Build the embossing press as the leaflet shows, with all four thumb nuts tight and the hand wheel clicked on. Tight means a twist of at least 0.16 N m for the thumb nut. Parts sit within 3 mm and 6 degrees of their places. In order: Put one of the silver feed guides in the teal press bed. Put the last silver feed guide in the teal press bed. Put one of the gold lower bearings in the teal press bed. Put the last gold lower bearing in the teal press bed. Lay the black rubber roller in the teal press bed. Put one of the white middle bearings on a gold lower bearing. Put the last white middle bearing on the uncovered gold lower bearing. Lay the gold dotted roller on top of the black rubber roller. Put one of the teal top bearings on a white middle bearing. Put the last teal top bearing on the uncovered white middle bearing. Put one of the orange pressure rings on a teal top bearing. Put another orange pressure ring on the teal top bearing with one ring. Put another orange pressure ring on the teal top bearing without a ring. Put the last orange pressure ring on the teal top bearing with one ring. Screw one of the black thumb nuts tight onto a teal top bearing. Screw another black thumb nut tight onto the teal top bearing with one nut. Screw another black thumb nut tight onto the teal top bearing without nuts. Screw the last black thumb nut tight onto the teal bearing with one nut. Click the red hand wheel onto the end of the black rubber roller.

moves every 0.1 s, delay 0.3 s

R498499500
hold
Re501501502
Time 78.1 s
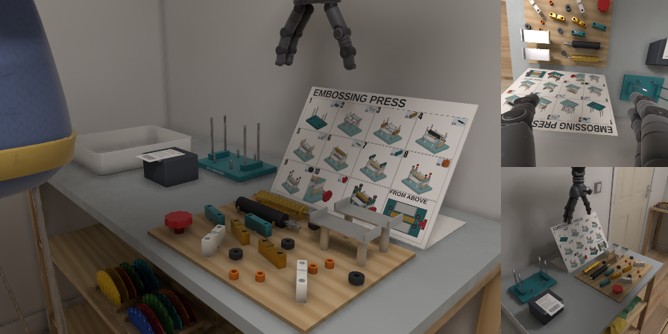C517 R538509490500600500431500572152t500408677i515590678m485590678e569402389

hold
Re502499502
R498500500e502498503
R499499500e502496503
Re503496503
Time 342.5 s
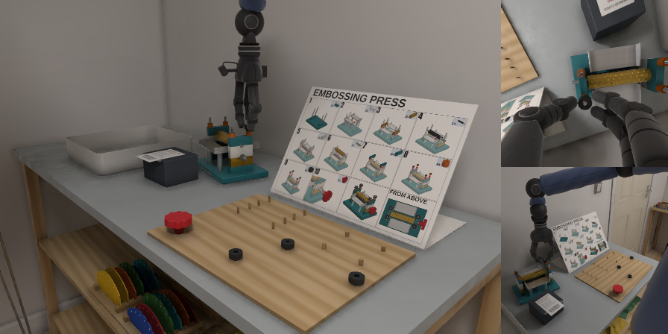C517 R501554540500600501445499584024t500476677i515522678m485522678e513438437

R499499500500453500500
R499498501501453500500
R499499500500452500500e499486507
R499498501500452499500
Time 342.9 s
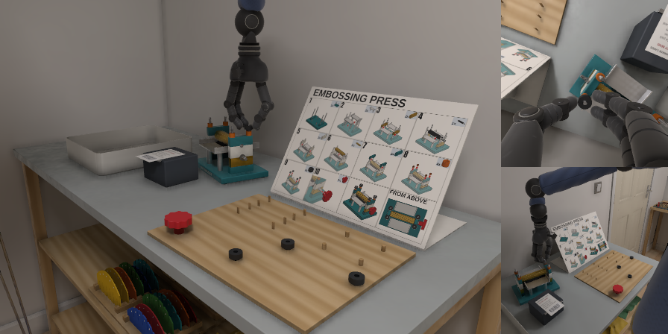C517 R501554540500600501403500525024t500476677i515522678m485522678e513432439

R499498501501453499500
R498498500500452500500e498483508
R498498501500451500500
R498498502501451500500
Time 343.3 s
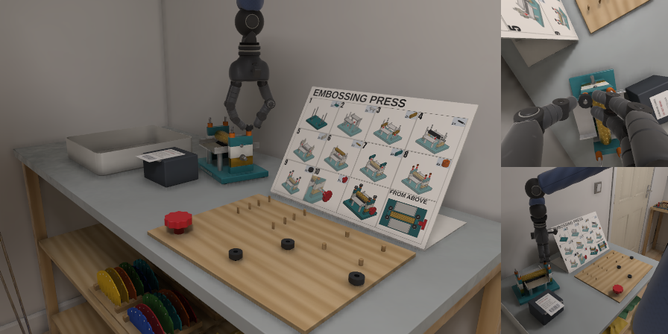C517 R501554540500600501412501453024t500476677i515522678m485522678e513425441

R498499500500450500500
R498498500500450499500e496481512
R497498500501450499500
R498497500500451500500
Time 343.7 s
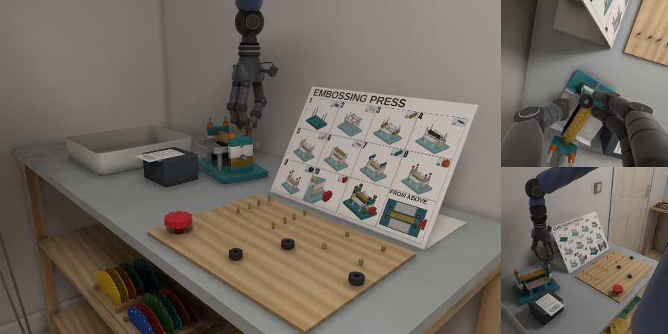C517 R501554541500600501461501408024t500476677i515522678m485522678e512417445

R499498500500451500500
R498499500500450500500e493482513
R498498499500450500500
R498498499500450500500
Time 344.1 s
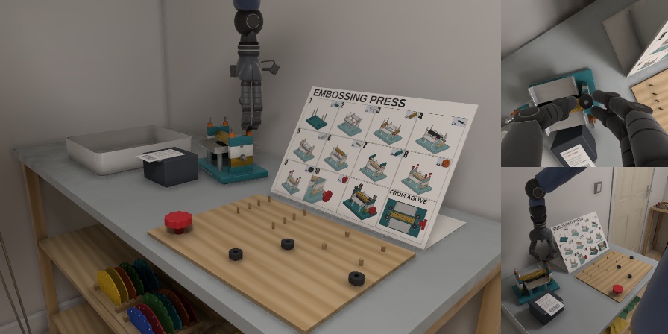C517 R501554541500600501545501411024t500476677i515522678m485522678e510408450

R498498499501449500500e490480515
R498498499501449500500
R499498500500457500500
R499498500500477500500
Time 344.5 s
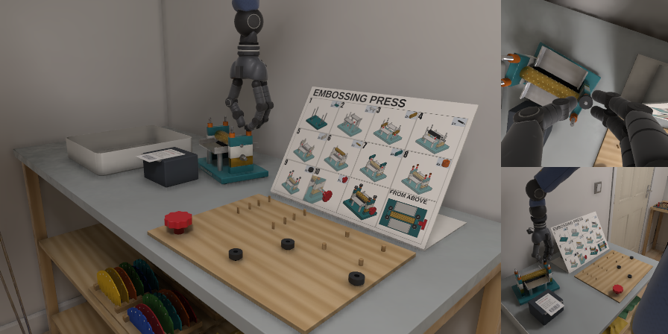C517 R500554540500600501592501460024t500476677i515522678m485522678e506397456

hold
hold
hold
R498502500t500505500i500495500m500495500e502508499
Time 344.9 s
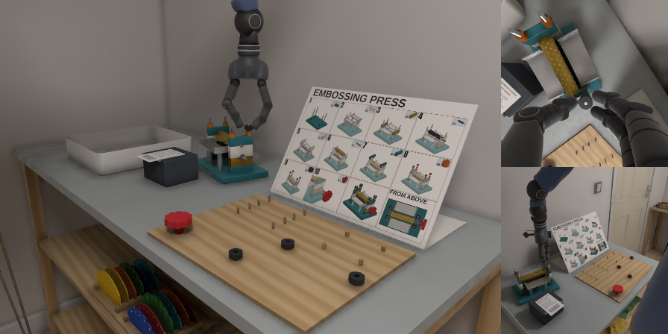C517 R500554540499600501600501499024t500476677i515522678m485522678e503392459

R498504500500501499500e504514497
R498503500500505499500t500505500i500495500m500495500e507521493
R499501500500513500500t500500499i500495500m500498500
R500500501500529500500t500499500i500498500m500500499
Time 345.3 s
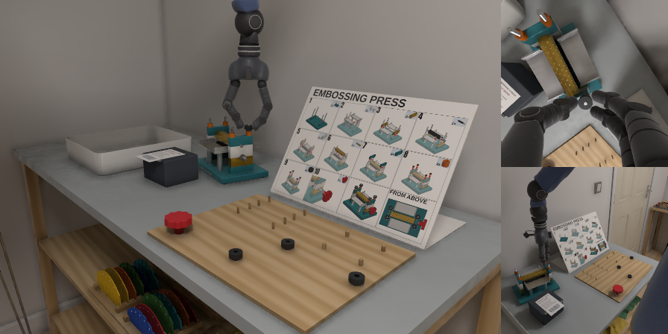C517 R500555540500600501600500498016t500480677i515518678m485519678e504395458

R499500501500544500500t500505498i500499499m500497499
R498500501500550500500t500510497i500498498m500494498
R498499500499551500500t500512496i500495498m500491497
R499499500499551500500
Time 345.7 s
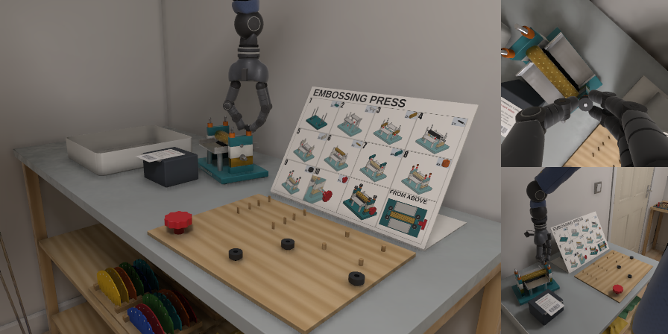C517 R501556541500600501590501457016t500479677i515516678m485519678e508403453

R499499500500550500500e505522491
R499499500500551500500
R498499500500551500500
R498499500500549500500
